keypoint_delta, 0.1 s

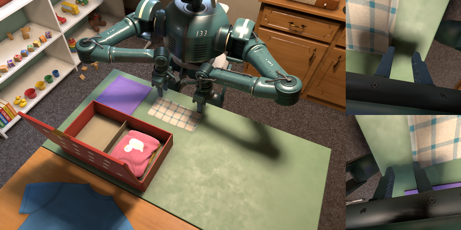R -58 917 848, 0 100 1, -47 0 -88, 35. L 118 917 756, 1 100 3, 47 -3 88, 33. Base. Camera 946, -1 79 61, 100 1 0

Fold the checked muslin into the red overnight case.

R500488499 L499489495503499505503501505
